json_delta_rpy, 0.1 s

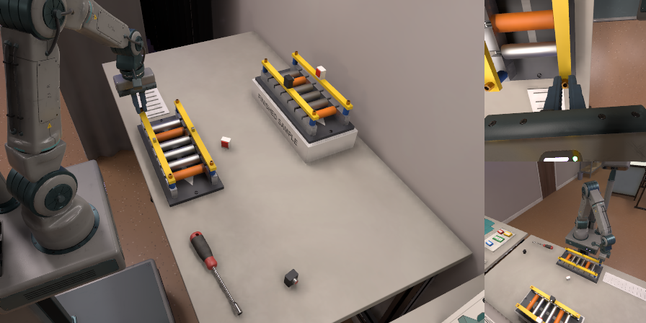R 341 293 98, 0 0 -100, -100 -3 0, 9. Base. Camera 234 -697 843, 29 63 -72, 91 -41 1

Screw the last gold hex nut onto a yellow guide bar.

{"arm": {"position": {"x": -0.1, "y": 0.0, "z": 2.0}, "rotation": {"roll": 0.0, "pitch": 0.0, "yaw": -10.3}, "grip": 0.00}}
